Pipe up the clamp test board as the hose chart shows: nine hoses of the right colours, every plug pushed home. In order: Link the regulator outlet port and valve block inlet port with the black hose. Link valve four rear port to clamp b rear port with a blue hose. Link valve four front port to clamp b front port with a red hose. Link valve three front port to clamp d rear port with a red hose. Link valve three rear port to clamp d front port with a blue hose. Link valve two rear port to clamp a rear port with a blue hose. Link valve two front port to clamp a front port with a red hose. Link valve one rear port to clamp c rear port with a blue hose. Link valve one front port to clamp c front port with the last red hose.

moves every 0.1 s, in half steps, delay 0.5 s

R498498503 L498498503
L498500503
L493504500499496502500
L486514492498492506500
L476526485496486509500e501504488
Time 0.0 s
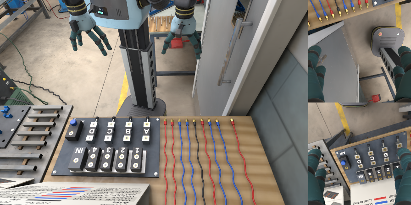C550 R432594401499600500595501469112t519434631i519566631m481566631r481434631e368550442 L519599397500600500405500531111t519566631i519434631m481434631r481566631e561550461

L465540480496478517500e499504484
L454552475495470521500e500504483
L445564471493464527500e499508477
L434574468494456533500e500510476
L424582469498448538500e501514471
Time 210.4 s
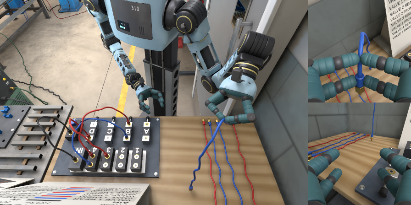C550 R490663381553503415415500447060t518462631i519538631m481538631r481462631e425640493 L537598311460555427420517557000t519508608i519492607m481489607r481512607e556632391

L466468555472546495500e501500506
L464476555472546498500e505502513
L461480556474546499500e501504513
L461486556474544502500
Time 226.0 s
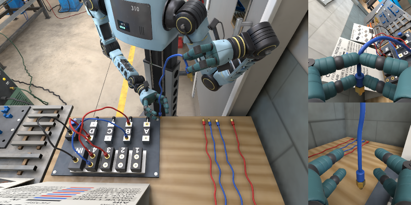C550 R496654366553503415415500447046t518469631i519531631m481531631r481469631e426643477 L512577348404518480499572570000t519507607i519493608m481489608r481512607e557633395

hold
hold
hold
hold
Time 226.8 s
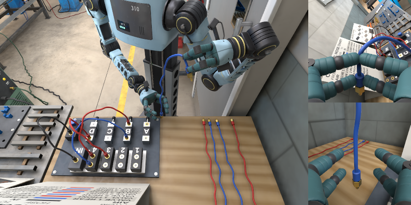C550 R496654366553503415415500447046t518469631i519531631m481531631r481469631e426643477 L512577348404518480499572570000t519506607i519493608m481489608r481512607e557633395

hold
hold
hold
hold
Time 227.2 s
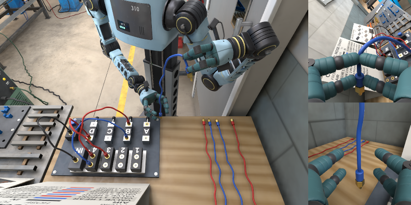C550 R496654366553503415415500447046t518469631i519531631m481531631r481469631e426643477 L512577348404518480499572570000t519507607i519493608m481489608r481512607e557633395

hold
hold
hold
hold
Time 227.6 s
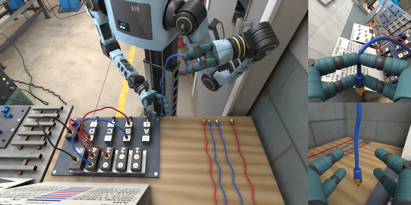C550 R496654366553503415415500447046t518469631i519531631m481531631r481469631e426643477 L512577348404518480499572570000t519506607i519493608m481489608r481512607e557633395

hold
hold
hold
hold
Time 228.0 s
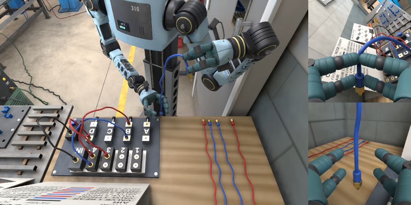C550 R496654366553503415415500447046t518469631i519531631m481531631r481469631e426643477 L512577348404518480499572570000t519506607i519493608m481489608r481512607e557633395

hold
hold
hold
hold
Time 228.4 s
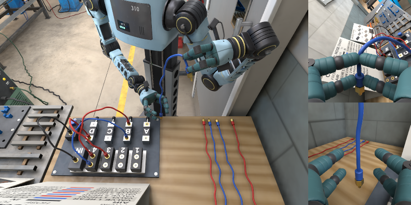C550 R496654366553503415415500447046t518469631i519531631m481531631r481469631e426643477 L512577348404518480499572570000t519507607i519493608m481489608r481512607e557633395

hold
hold
hold
hold
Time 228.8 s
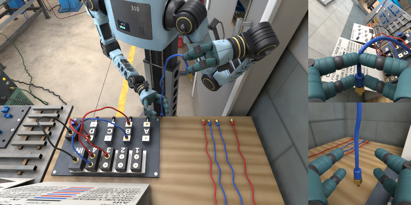C550 R496654366553503415415500447046t518469631i519531631m481531631r481469631e426643477 L512577348404518480499572570000t519507607i519493608m481489608r481512607e557633395

hold
hold
hold
hold
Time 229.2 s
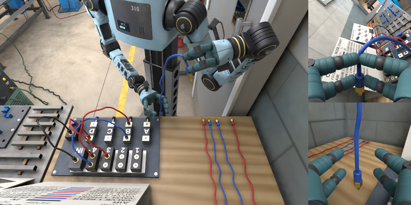C550 R496654366553503415415500447046t518469631i519531631m481531631r481469631e426643477 L512577348404518480499572570000t519506607i519493608m481489608r481512607e557633395

hold
R499502504t500506500i500495500m500495500r500505500
R501502506
R501502506t500506500i500495500m500495500r500505500
